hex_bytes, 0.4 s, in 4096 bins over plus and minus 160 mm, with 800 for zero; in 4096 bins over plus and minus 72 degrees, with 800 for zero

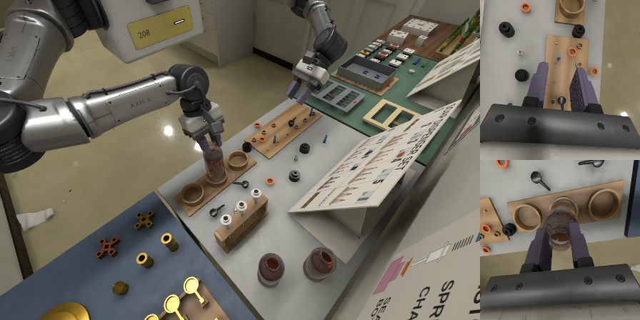R -94 433 405, 18 97 -19, -73 0 -69, 27. L 165 426 596, -54 71 -45, -64 0 77, 32. Base. Camera 608, -3 78 63, 100 3 0

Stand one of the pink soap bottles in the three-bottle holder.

7DE81087C800800800FFF800800800800800800A7D800800800
